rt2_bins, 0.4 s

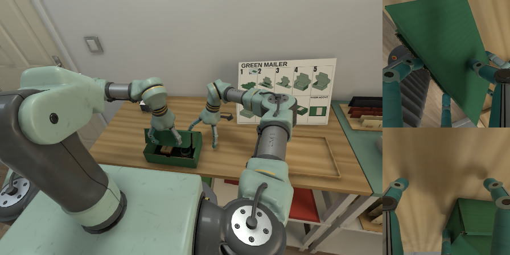R 572 -53 838, -8 24 -97, -93 34 16, 141, tips 0 -79 147, 68 39 147, -68 39 146. L 446 74 937, 9 -1 -100, 100 -3 9, 88, tips 0 51 146, 45 -26 146, -45 -26 146. Base. Camera -69 -185 1506, 70 21 -69, 19 -98 -11

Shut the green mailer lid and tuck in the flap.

0 128 128 128 128 128 128 2 128 128 128 128 128 128 128 128 128 124 129 113 127 100 128 140 128 127 128 127 128 128 128 128 128 128 128 128
